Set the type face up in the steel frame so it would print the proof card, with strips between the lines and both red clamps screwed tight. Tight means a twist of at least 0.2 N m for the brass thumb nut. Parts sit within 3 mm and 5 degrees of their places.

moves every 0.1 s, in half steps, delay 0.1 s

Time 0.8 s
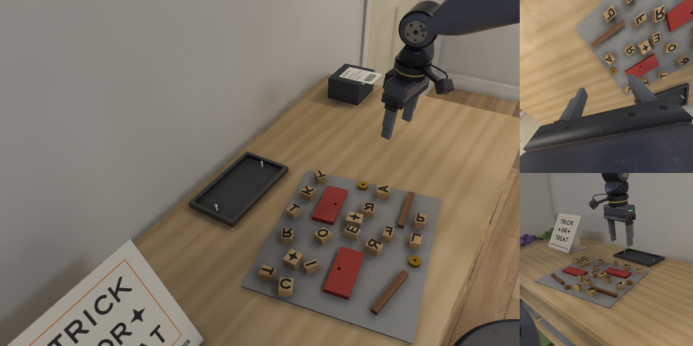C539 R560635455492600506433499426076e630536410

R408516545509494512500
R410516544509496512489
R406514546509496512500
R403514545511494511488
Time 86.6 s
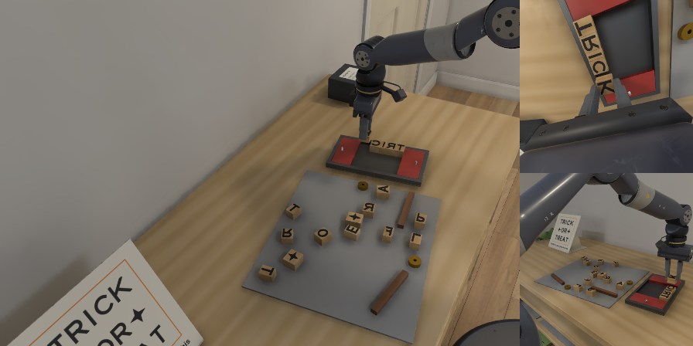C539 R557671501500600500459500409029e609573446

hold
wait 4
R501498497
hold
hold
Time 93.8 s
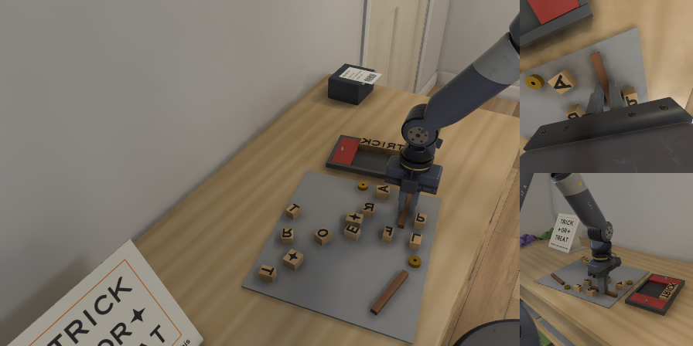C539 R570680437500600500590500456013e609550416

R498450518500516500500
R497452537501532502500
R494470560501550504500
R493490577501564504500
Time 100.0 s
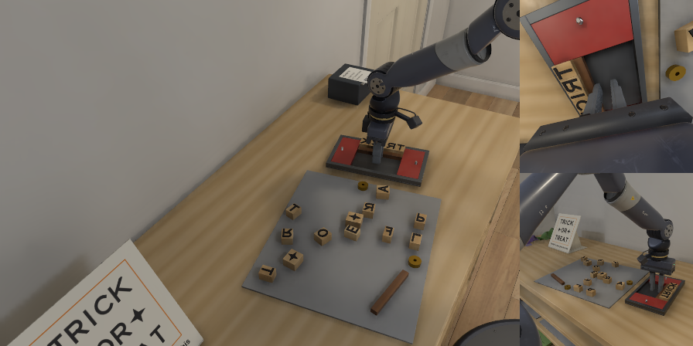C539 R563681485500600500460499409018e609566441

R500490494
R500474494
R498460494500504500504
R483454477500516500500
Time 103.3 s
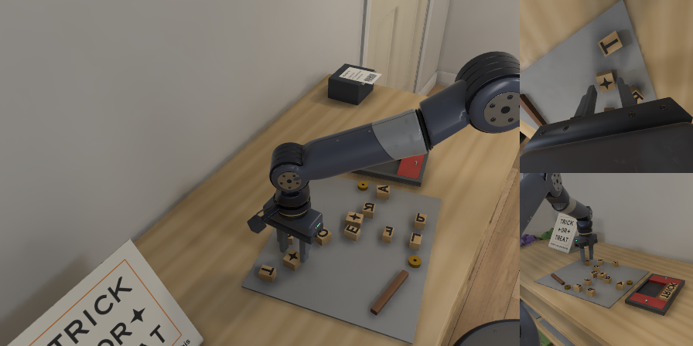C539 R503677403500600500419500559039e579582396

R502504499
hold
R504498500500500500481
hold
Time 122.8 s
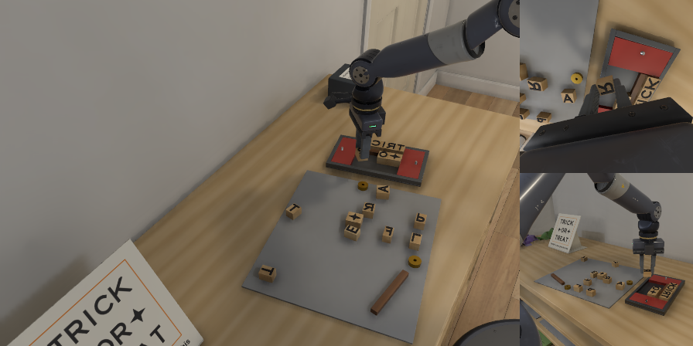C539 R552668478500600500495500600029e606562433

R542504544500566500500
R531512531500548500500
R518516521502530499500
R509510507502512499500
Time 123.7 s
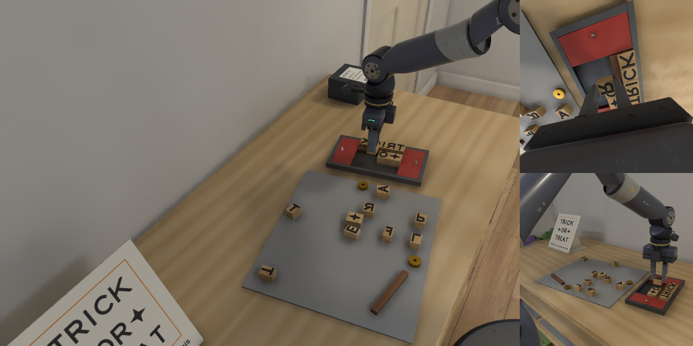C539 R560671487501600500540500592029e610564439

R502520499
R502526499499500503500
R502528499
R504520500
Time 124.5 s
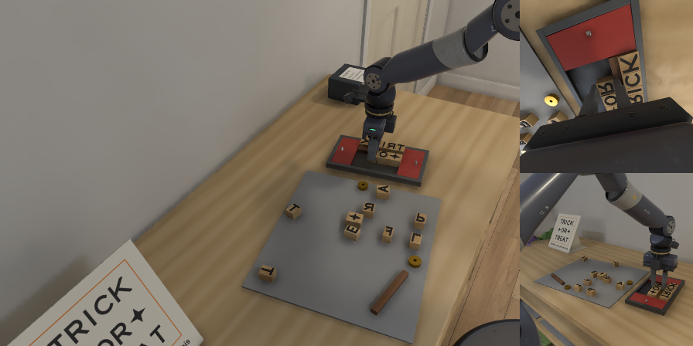C539 R561678488499600500540500592029e609567441

R502500499
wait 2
R502500499500500500515
R502500499500500500506
hold
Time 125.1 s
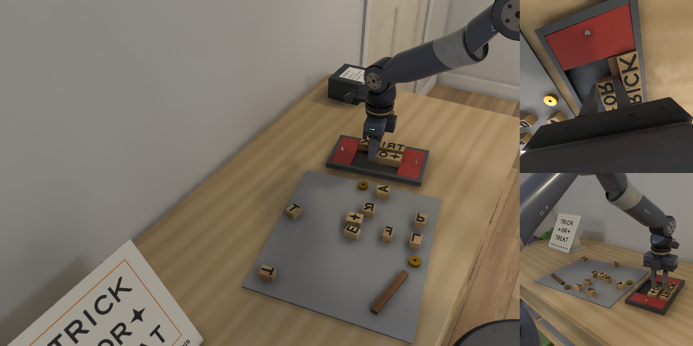C539 R561678488499600500540500592032e609567441

hold
R502488499
R503468497
R500456487502486499500
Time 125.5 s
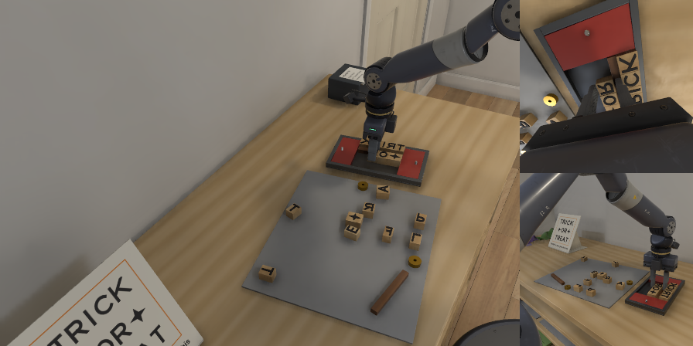C539 R561677488499600500540500592035e610565441

R496460472502460499503
R493474458500440500495
R489486453500430500500
R488496451500428500492
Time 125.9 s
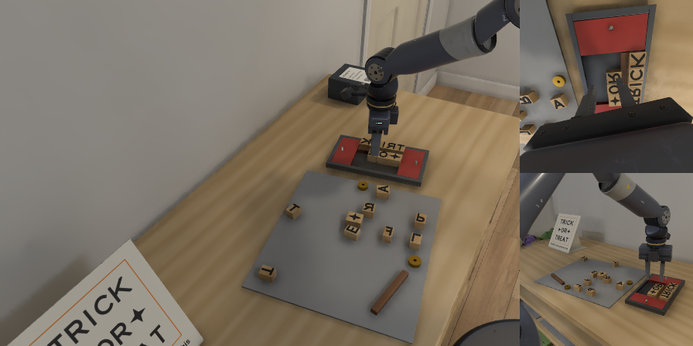C539 R560670482499600501514499599034e610560436

R491500448500426500500
R491498448500424500500
R489496448500426500500
R490498450500426500495
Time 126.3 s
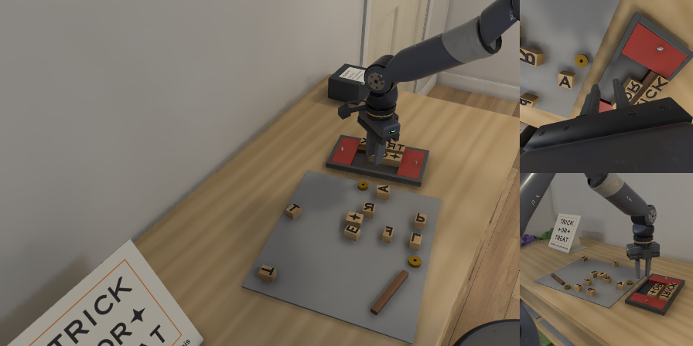C539 R557669470499600501452499588026e609557429

R490500450500426500500
R489498448500424500497
R489498448499426498500
R490498450500428500500
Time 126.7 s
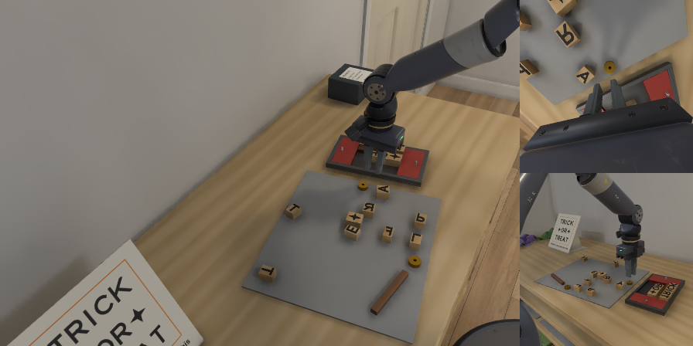C539 R554670460499600501416499554018e608555425

R490500450500428500500
R490498450500426500495
R490498450500426500500
R490498450500426500497
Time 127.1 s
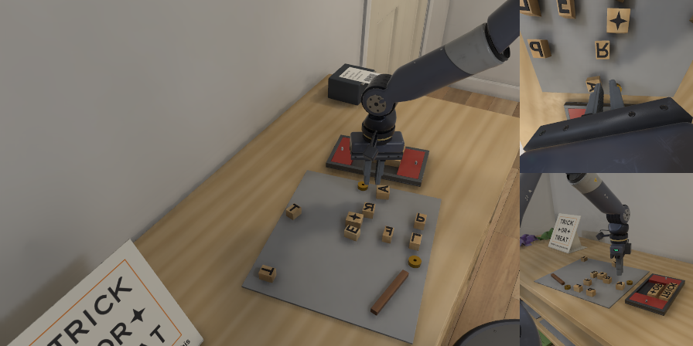C539 R552670449500600501400500500013e606553419

R490500450499426498500
R490500450499426498500
R489498448498426501500
R490498450498428501497
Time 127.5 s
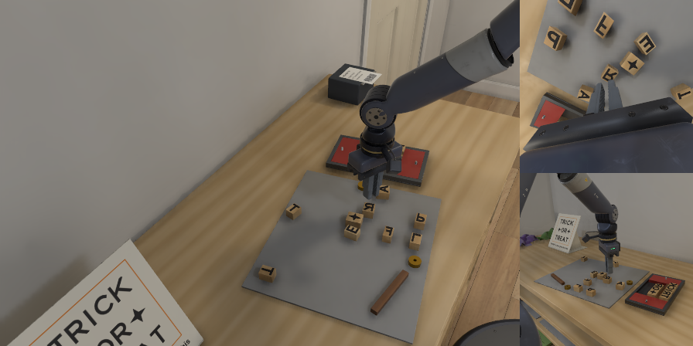C539 R549670436500600500420501440010e605552412

R491500454500430500500
R494506462500444500500
R497512474500464500500
R500512487500480500500
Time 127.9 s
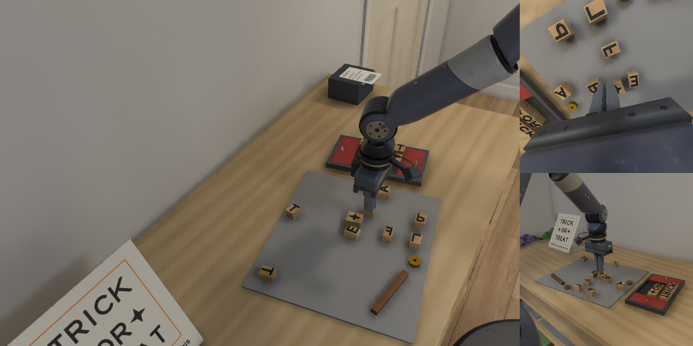C539 R547671427500600500456500410004e603552408

R500508496
hold
hold
R503498501
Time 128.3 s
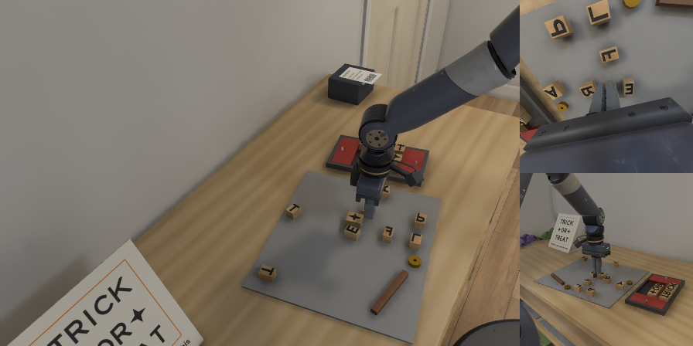C539 R546673426500600500461500408004e602553408

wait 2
R497496499
R495496498
R497498499
R500500500
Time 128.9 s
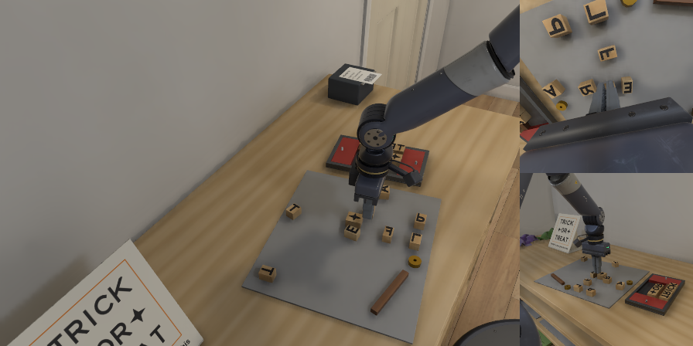C539 R545672426500600500461500408004e602553408

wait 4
R503496501
R503498501
hold
hold
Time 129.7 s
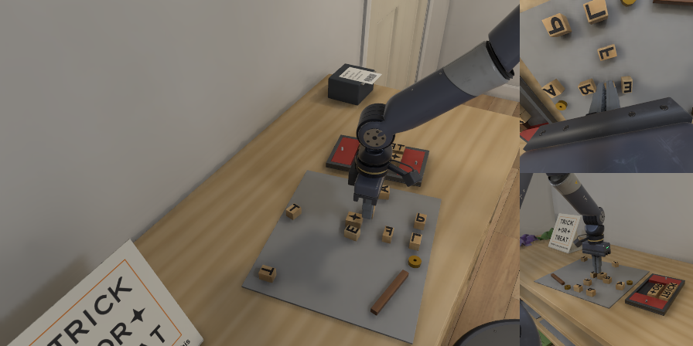C539 R545672426500600500461500408004e602553408

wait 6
R503500501
hold
hold
hold
R502496499
hold
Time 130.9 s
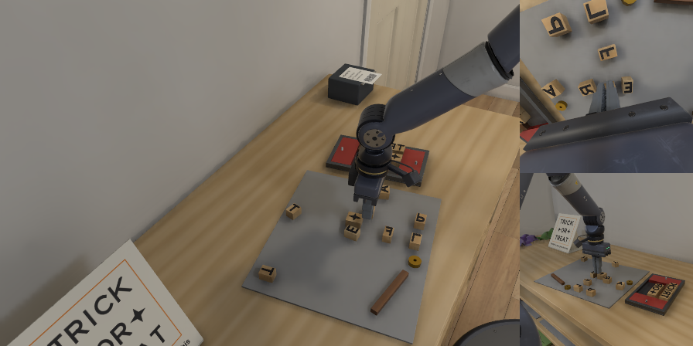C539 R545672426500600500461500408004e602553408

hold
R502500499
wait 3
R503498501
R503496501
hold
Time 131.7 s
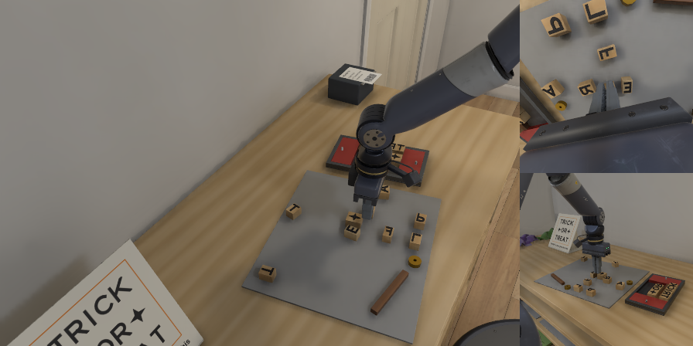C539 R545672426500600500461500408004e602553408

R502500499
hold
hold
R503498501
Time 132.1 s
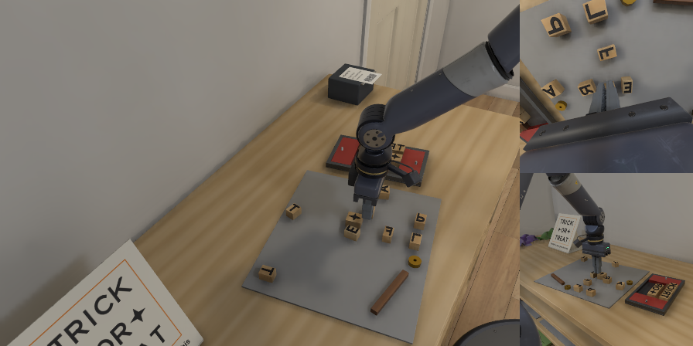C539 R545672426500600500461500408004e602553408

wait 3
R506506500
R509514501500498500500
R507524502
R503530503
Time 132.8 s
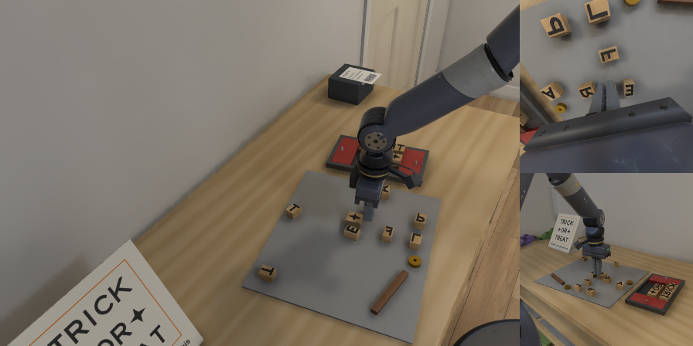C539 R546675426500600500462500408004e601554408

R503528501
R500520500
R496508501
R491502505
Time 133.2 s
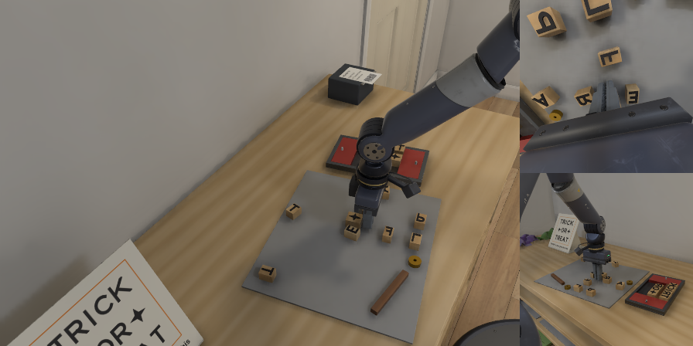C539 R546680426500600500462500408004e598557409

R488500507
R488498507
R488498507
R488498507
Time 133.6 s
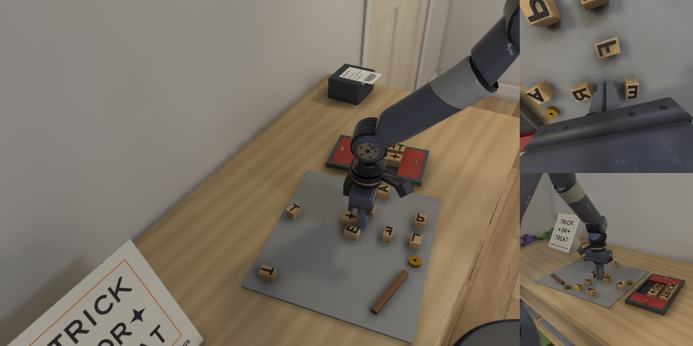C539 R543681427500600500462500408004e597559410

R487498505
R489498504
R493500503
hold
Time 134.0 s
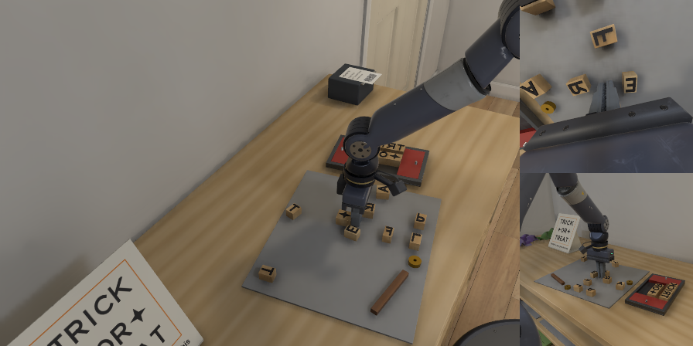C539 R540681429500600500462500408004e595561410

R503498501
hold
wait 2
R504490499
R506480498
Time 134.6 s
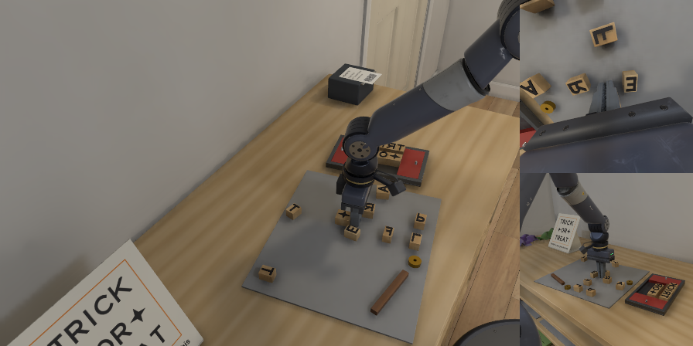C539 R540681429500600500462500408004e595561410

R506470498
R503466501500500500520
R489474506
R474482512498500501535
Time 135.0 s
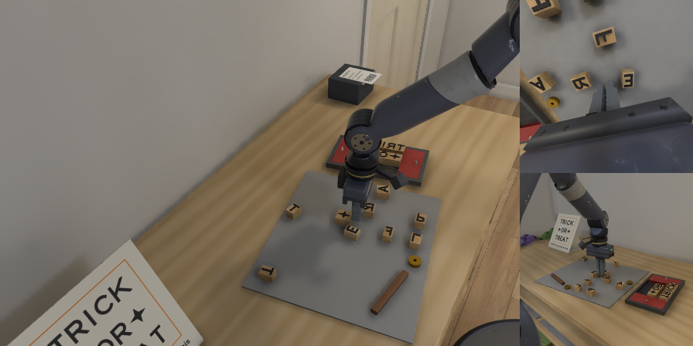C539 R540675428500600500462500408005e598558410

R471488513
R474490512
hold
R497500503
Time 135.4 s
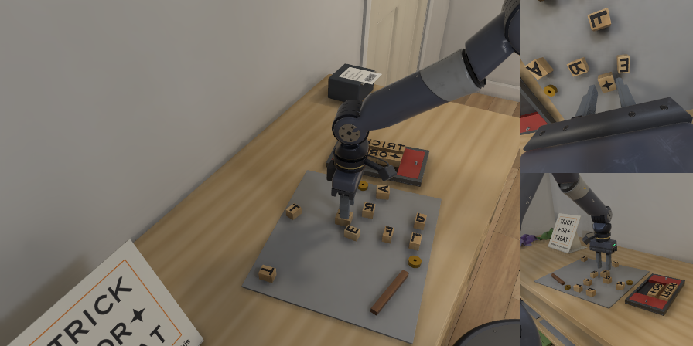C539 R534672431500600500462500408040e596560411

hold
hold
hold
R504508499
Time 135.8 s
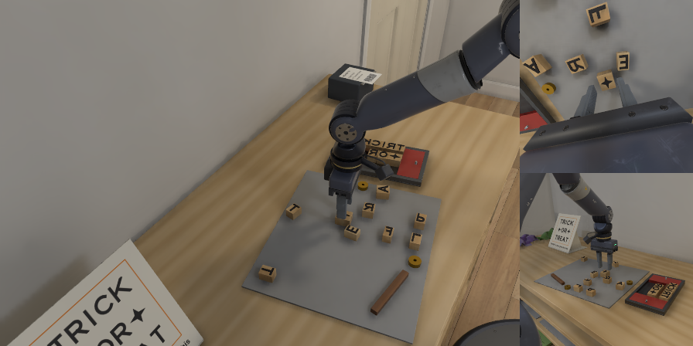C539 R533673431500600500462500408040e596560411

R504520499
R503524501
R503520501
R503512501
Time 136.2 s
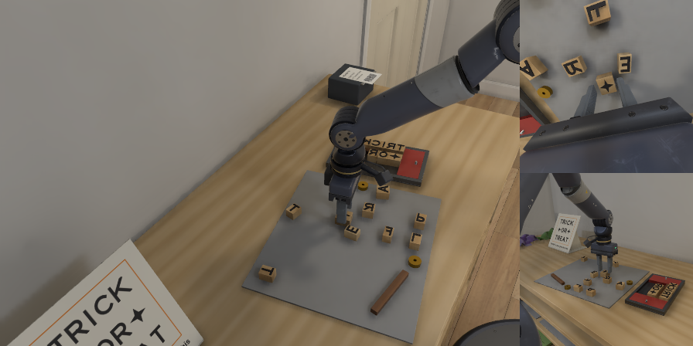C539 R533677431500600500462500408040e594562411

R502504499
R502500499
R502500499500500500480
hold
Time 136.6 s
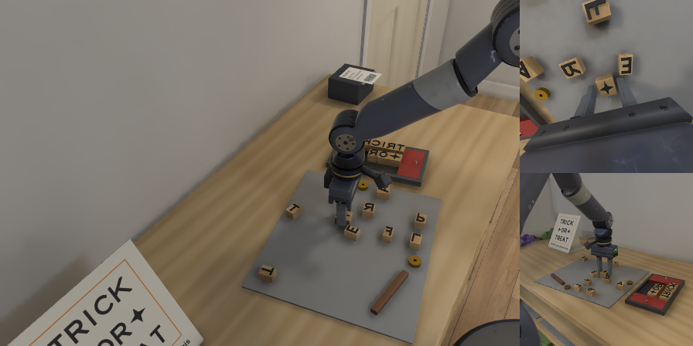C539 R533678431500600500462500408039e593563411

hold
hold
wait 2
R503478501
R504460505
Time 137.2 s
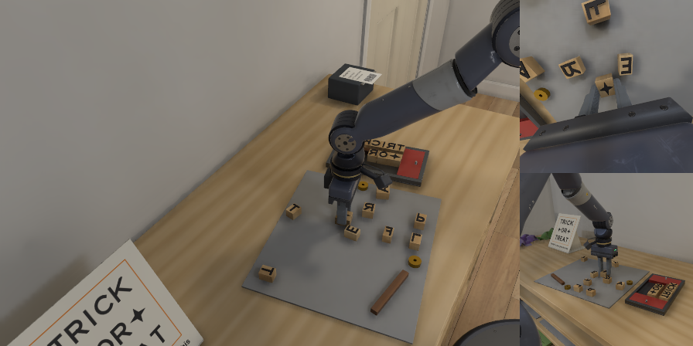C539 R533678431500600500462500408029e593564411

R510450522
R518454542
R523468568
R530488587
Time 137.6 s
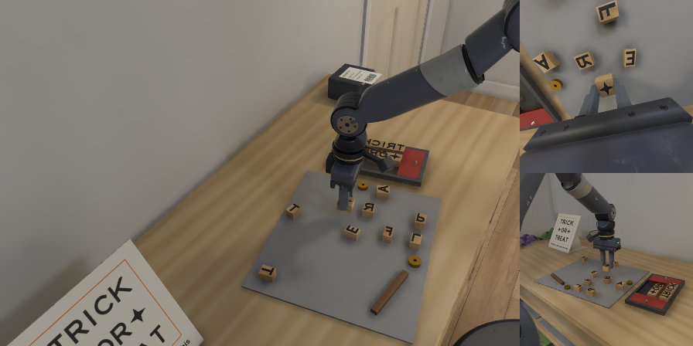C539 R535669436500600500462500408029e598559413

R534498596502502499500
R536500597
R536500596
R536498596501502502500
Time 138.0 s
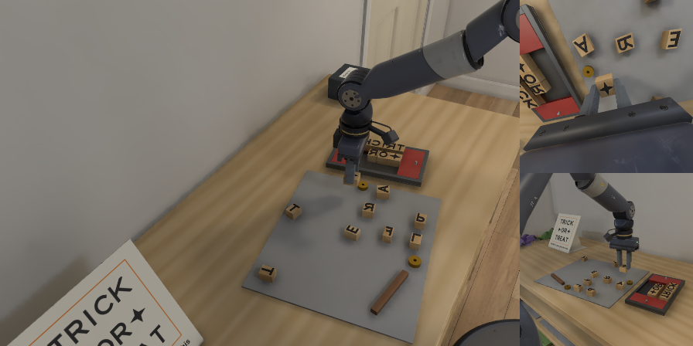C539 R542668459501600500461500408029e602561425

R537498593
R535498589
R532500586
R528504575
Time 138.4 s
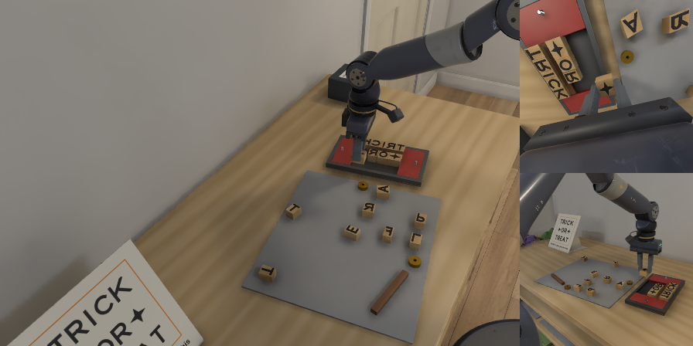C539 R550668480500600500460500408029e606565436

R521510552
R512514532
R505512513500502500500
hold
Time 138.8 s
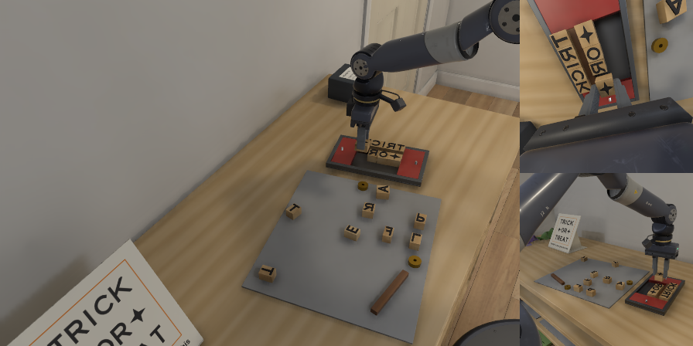C539 R553670490500600500460500408029e607568440

R502500499
hold
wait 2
R501504497
R501510497
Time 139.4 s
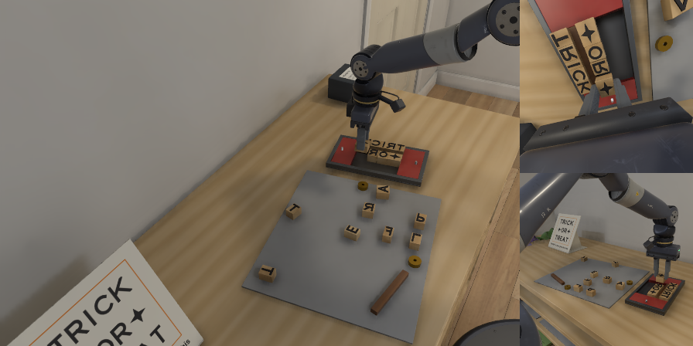C539 R553671490500600500459500409029e607569441

R500512500
R502510499
R506506498
R511502496
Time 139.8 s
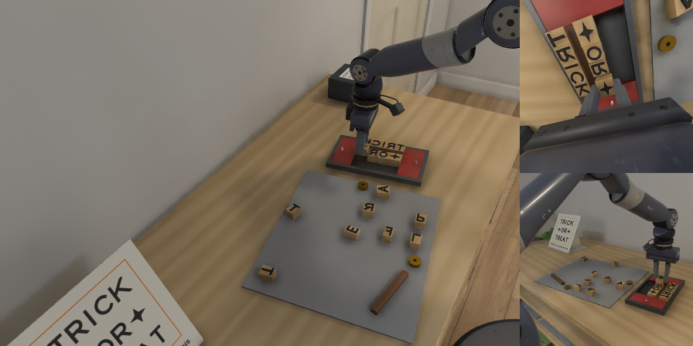C539 R553674490500600500459500409029e606570441

R509504497
R506510498
R506516498
R504518500
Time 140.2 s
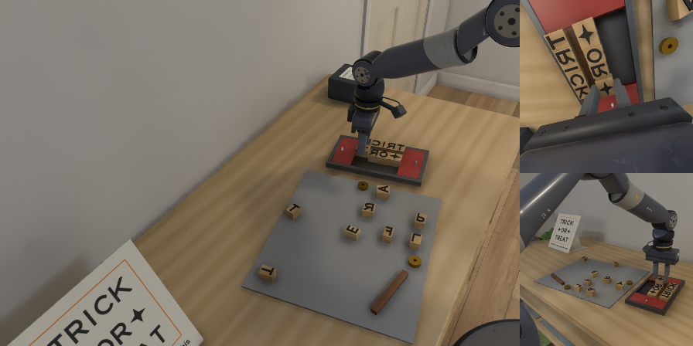C539 R554675490499600500459500409029e606570441

R506514504
R507508506
R505502502
hold
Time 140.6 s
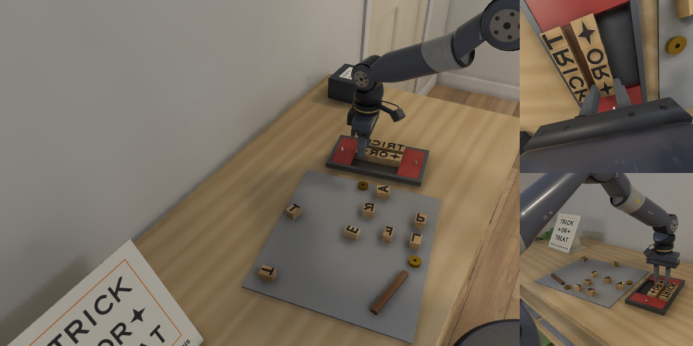C539 R554678491500600500459500409029e606572443

hold
R504500499500500500514
R504500499500500500506
hold
hold
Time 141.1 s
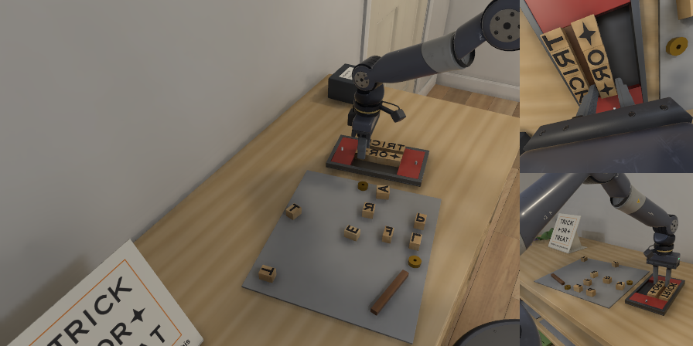C539 R555678491500600500459500409035e606572443

R502486499
R501466497
R500456477500510500500
R497462441500528500503
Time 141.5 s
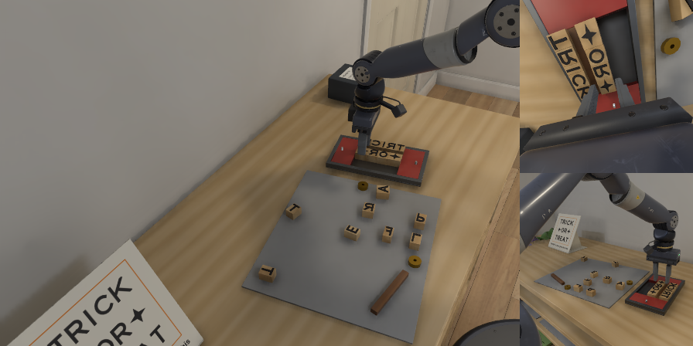C539 R554673489500600500456500410035e607568440

R495476412500542500500
R496488397500550500495
R498496392500552500494
R498498392500552500500
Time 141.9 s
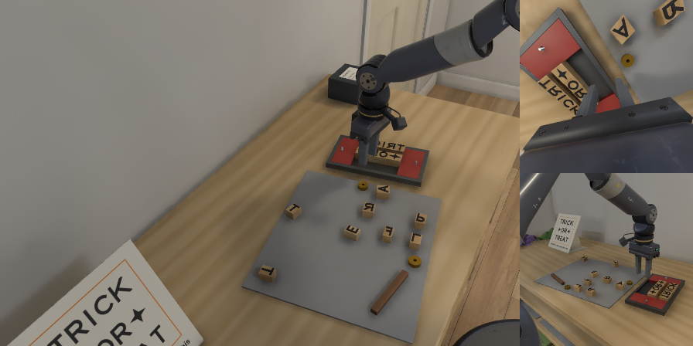C539 R553670467500600500428500431032e607558428

R496498391500552500500
R496498391498552501500
R496498391498552501497
R496498391498552501507
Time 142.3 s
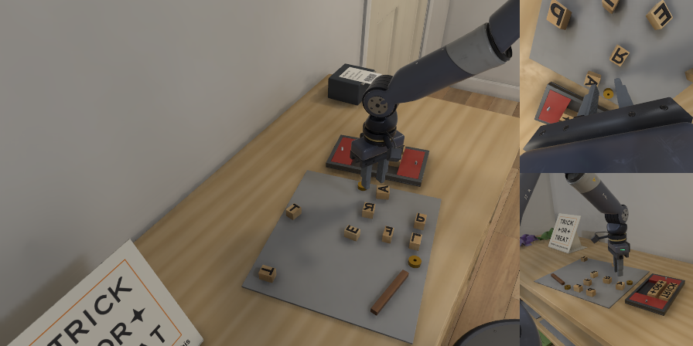C539 R552670443500600501406500465029e607552416

R496498391498552501500
R497500388500554500500
R497500390500552500500
R496498393498552501500
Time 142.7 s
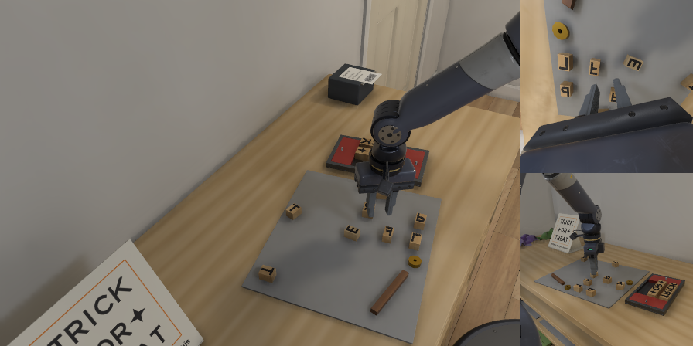C539 R551670418500600501400500504029e606548403

R496496391498554501497
R497498388498554501507
R496500393498552501500
R496502397498550501500
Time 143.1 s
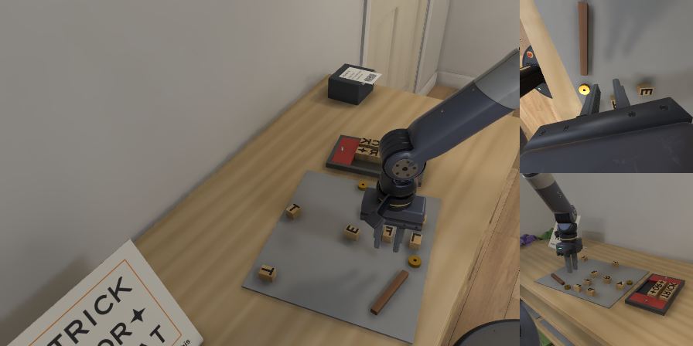C539 R550670394500600501410500543026e605547391

R498506420498540501500
R498512449500526500500
R499512475500514500500
R501508491498506501503
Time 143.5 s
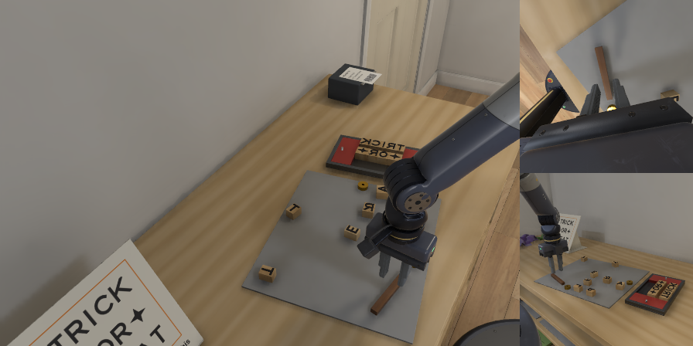C539 R549672381500600501421500561026e604548385

R502502499
hold
R502500499500500500496
hold
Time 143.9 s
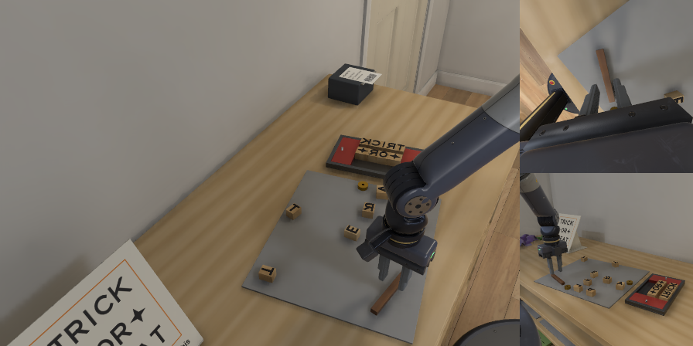C539 R549672381500600500422500562028e603549384

R501498502
hold
hold
hold
R504508500500508500500
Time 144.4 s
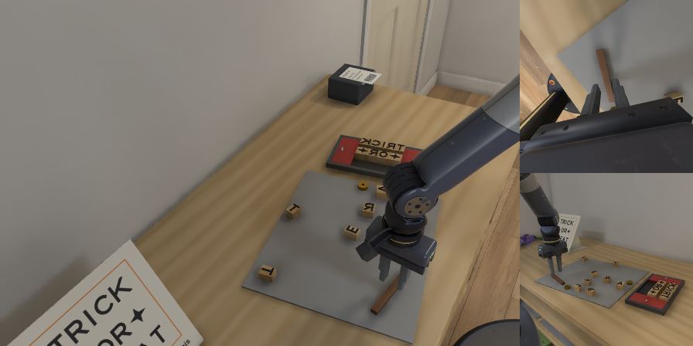C539 R549672381500600500422500562025e603549384

R505516502500514500500
R503522503500510500500
R503524503500504500500
R503524501
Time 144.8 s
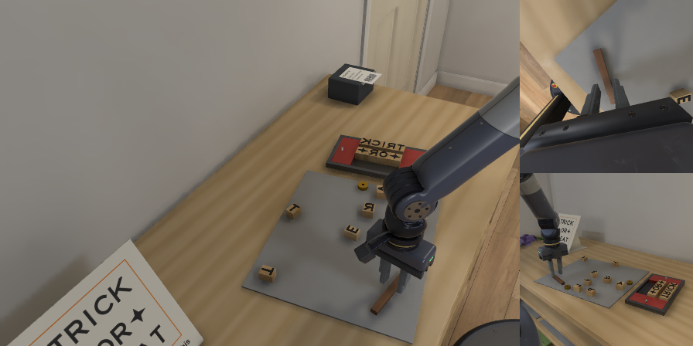C539 R549676381500600500426500568025e601551384

R503520501
R500512500
R500504500
hold
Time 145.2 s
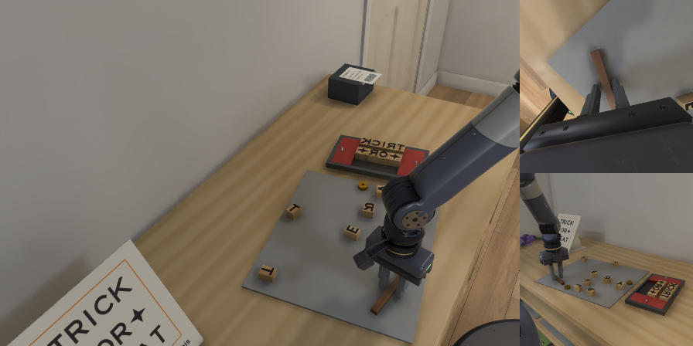C539 R549680381500600500427500568025e599553384

R503500501
R503500501500500500482
hold
hold
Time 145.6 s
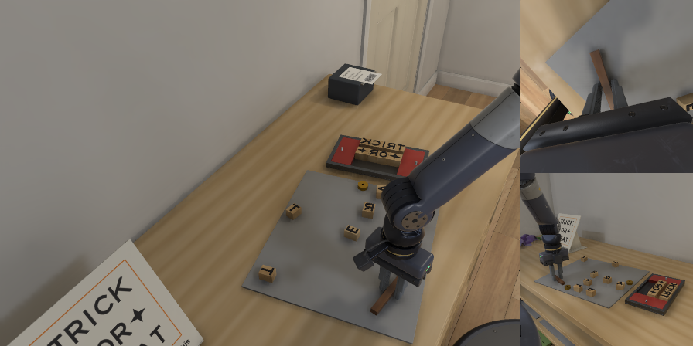C539 R549681381500600500427500568017e599553384

hold
hold
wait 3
R502480499
R501460504
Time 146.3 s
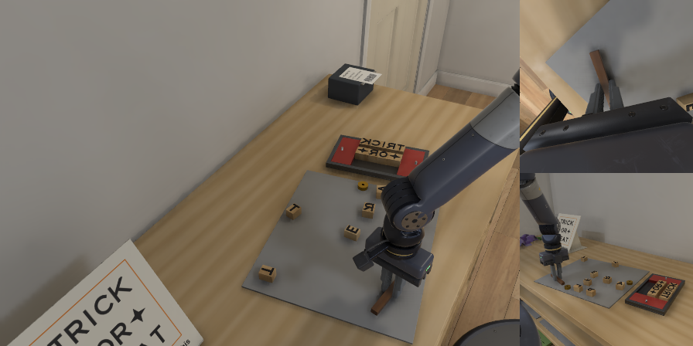C539 R549680381501600500427500568013e599553384

R505450524501488502500
R507452548501474502500
R508470574501458502500
R512490594501448502500
